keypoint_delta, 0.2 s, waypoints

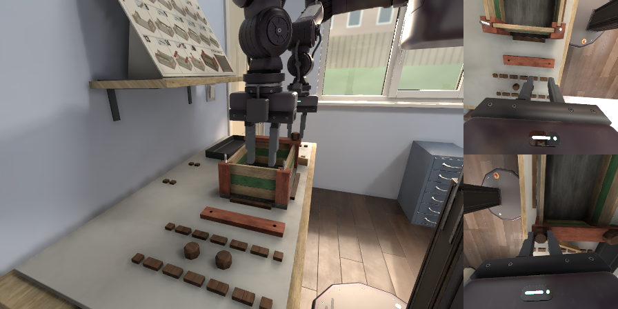R 202 182 680, 0 100 0, -97 0 25, 26. L 53 148 385, 0 100 0, 93 0 -38, 30. Camera 323, -1 34 94, 100 3 0

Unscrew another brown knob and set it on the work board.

R499501500476499515525499484 L500500500
